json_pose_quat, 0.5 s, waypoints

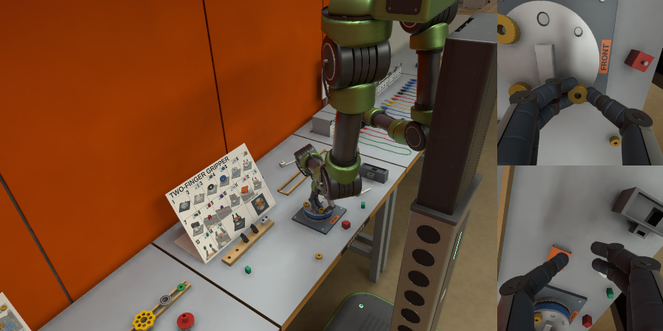R 362 -320 921, 0 0 -100, -86 -51 0, 27, tips 0 -23 146, 12 21 146, -12 22 146. L 301 -22 872, 1 -1 -100, -100 8 -1, 8, tips 0 13 144, 12 -11 145, -12 -13 146. Base. Camera -292 983 1883, 57 -60 -56, -76 -64 -10
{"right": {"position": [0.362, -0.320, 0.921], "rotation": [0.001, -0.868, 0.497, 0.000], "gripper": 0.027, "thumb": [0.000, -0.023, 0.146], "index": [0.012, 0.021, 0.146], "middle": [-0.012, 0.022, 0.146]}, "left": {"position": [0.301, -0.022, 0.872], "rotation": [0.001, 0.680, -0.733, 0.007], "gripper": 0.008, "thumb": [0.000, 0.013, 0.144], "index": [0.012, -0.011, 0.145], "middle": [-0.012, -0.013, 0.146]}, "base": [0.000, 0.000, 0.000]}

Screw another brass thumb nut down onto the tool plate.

{"right": {"thumb": [0.000, -0.022, 0.146], "index": [0.012, 0.021, 0.147], "middle": [-0.012, 0.021, 0.146]}, "left": {"position": [0.302, -0.021, 0.873], "rotation": [-0.001, 0.121, -0.993, 0.003], "gripper": 0.000, "thumb": [0.000, 0.006, 0.142], "index": [0.012, -0.008, 0.144], "middle": [-0.012, -0.009, 0.144]}}
